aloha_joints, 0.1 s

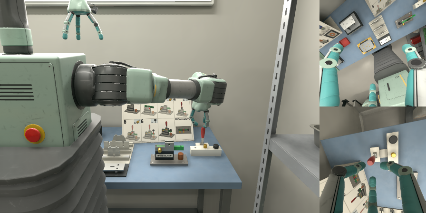R joints 72 62 -72 68 102 -93 -109, 554 -568 150, 18 -12 -98, -76 61 -21, 40, tips 0 -28 147, 25 14 146, -24 14 146. L joints 141 1 -108 57 -88 133 -84, 453 -11 584, 0 0 -100, 0 -100 0, 142, tips 0 82 147, 71 -41 147, -71 -41 147. Torso joints 474. Base. Camera -512 -348 554, 96 0 -28, 0 -100 0
[2.454, 0.019, -1.890, 0.996, -1.540, 2.323, -1.474, 1.00, 0.000, 0.082, 0.147, 0.071, -0.041, 0.147, -0.071, -0.041, 0.147, 1.252, 1.089, -1.259, 1.178, 1.779, -1.632, -1.898, 0.28, 0.000, -0.028, 0.147, 0.025, 0.014, 0.146, -0.024, 0.014, 0.146, 0.474, 0.000, 0.000, 0.000]

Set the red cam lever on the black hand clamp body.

[2.454, 0.018, -1.890, 0.995, -1.540, 2.324, -1.475, 1.00, 0.000, 0.082, 0.147, 0.071, -0.041, 0.147, -0.071, -0.041, 0.147, 1.245, 0.961, -1.244, 0.883, 1.815, -1.637, -2.047, 0.28, 0.000, -0.028, 0.147, 0.025, 0.014, 0.146, -0.024, 0.014, 0.146, 0.474, 0.000, 0.000, 0.000]
